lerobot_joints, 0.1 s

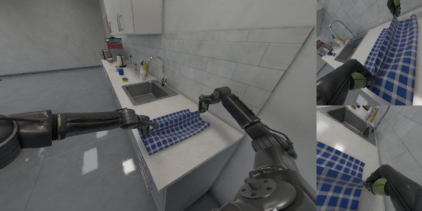R joints 26 67 -3 78 58 -71 9, 492 -601 76, 0 0 -100, 95 -32 0, 0, tips 16 48 124, 22 55 127, 6 43 122, -12 47 122, -28 49 109. L joints 106 -4 -116 81 73 -37 60, 504 -180 77, 6 -6 -100, -74 67 -8, 0, tips 17 -47 124, 22 -55 127, 5 -49 126, -12 -47 122, -28 -49 109. Torso joints 445. Head -28 33. Camera 101 -46 525, 74 -39 -55, -47 -88 0
{"right_j1.pos": 26.1, "right_j2.pos": 67.0, "right_j3.pos": -3.1, "right_j4.pos": 78.1, "right_j5.pos": 58.1, "right_j6.pos": -71.5, "right_j7.pos": 8.6, "right_grip.pos": 0, "right_thumb_x.pos": 16.3, "right_thumb_y.pos": 48.4, "right_thumb_z.pos": 123.5, "right_index_x.pos": 21.7, "right_index_y.pos": 55.4, "right_index_z.pos": 126.9, "right_middle_x.pos": 5.5, "right_middle_y.pos": 43.4, "right_middle_z.pos": 122.1, "right_ring_x.pos": -12.2, "right_ring_y.pos": 47.0, "right_ring_z.pos": 121.5, "right_little_x.pos": -27.8, "right_little_y.pos": 49.3, "right_little_z.pos": 109.0, "left_j1.pos": 105.7, "left_j2.pos": -4.2, "left_j3.pos": -115.7, "left_j4.pos": 81.0, "left_j5.pos": 72.6, "left_j6.pos": -37.4, "left_j7.pos": 60.0, "left_grip.pos": 0, "left_thumb_x.pos": 17.4, "left_thumb_y.pos": -47.1, "left_thumb_z.pos": 124.5, "left_index_x.pos": 22.1, "left_index_y.pos": -55.0, "left_index_z.pos": 127.0, "left_middle_x.pos": 5.3, "left_middle_y.pos": -48.5, "left_middle_z.pos": 126.5, "left_ring_x.pos": -12.4, "left_ring_y.pos": -46.6, "left_ring_z.pos": 121.7, "left_little_x.pos": -27.6, "left_little_y.pos": -49.0, "left_little_z.pos": 109.3, "t1.pos": 445.5, "pan.pos": -28.0, "tilt.pos": 33.1}

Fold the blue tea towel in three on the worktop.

{"right_j1.pos": 42.7, "right_j2.pos": 56.9, "right_j3.pos": -8.5, "right_j4.pos": 64.4, "right_j5.pos": 49.3, "right_j6.pos": -77.9, "right_j7.pos": 0.5, "right_grip.pos": 0, "right_thumb_x.pos": 20.4, "right_thumb_y.pos": 81.4, "right_thumb_z.pos": 104.0, "right_index_x.pos": 18.6, "right_index_y.pos": 30.1, "right_index_z.pos": 114.7, "right_middle_x.pos": 5.2, "right_middle_y.pos": 38.9, "right_middle_z.pos": 119.4, "right_ring_x.pos": -12.2, "right_ring_y.pos": 47.7, "right_ring_z.pos": 121.5, "right_little_x.pos": -27.8, "right_little_y.pos": 49.3, "right_little_z.pos": 109.0, "left_j1.pos": 98.5, "left_j2.pos": -7.7, "left_j3.pos": -109.6, "left_j4.pos": 65.9, "left_j5.pos": 81.6, "left_j6.pos": -45.8, "left_j7.pos": 43.9, "left_grip.pos": 0, "left_thumb_x.pos": 20.5, "left_thumb_y.pos": -84.4, "left_thumb_z.pos": 103.0, "left_index_x.pos": 18.2, "left_index_y.pos": -28.3, "left_index_z.pos": 114.2, "left_middle_x.pos": 5.5, "left_middle_y.pos": -35.5, "left_middle_z.pos": 118.8, "left_ring_x.pos": -12.4, "left_ring_y.pos": -46.6, "left_ring_z.pos": 121.8, "left_little_x.pos": -28.0, "left_little_y.pos": -48.5, "left_little_z.pos": 109.3, "t1.pos": 445.2, "pan.pos": -28.0, "tilt.pos": 33.2}
